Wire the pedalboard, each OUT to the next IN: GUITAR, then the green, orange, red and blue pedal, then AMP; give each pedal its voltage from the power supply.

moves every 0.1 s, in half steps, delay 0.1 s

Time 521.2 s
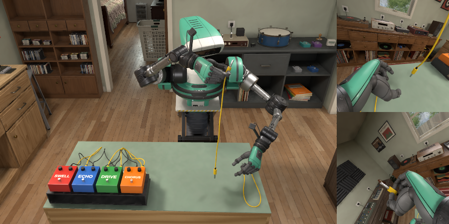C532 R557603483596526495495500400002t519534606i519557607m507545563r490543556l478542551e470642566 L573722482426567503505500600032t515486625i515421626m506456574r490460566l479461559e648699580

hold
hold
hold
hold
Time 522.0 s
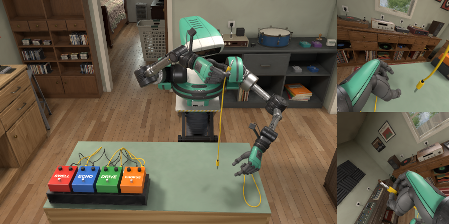C532 R557603483596526495495500400002t519534606i519557607m507545563r490543556l478542551e470642566 L573722482426567503505500600032t515486625i515421626m506456574r490460566l479461559e648699580

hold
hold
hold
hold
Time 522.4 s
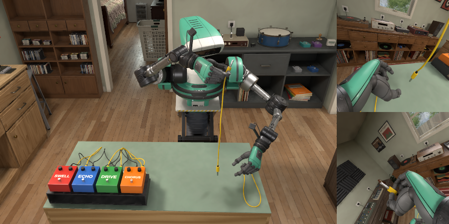C532 R557603483596526495495500400002t519534606i519557607m507545563r490543556l478542551e470642566 L573722482426567503505500600032t515486625i515421626m506456574r490460566l479461559e648699580

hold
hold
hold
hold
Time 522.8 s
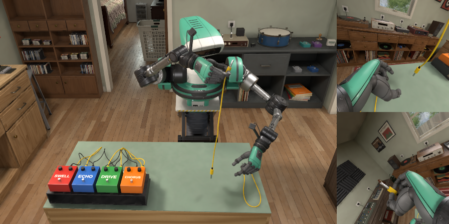C532 R557603483596526495495500400002t519534606i519557607m507545563r490543556l478542551e470642566 L573722482426567503505500600032t515486625i515421626m506456574r490460566l479461559e648699580

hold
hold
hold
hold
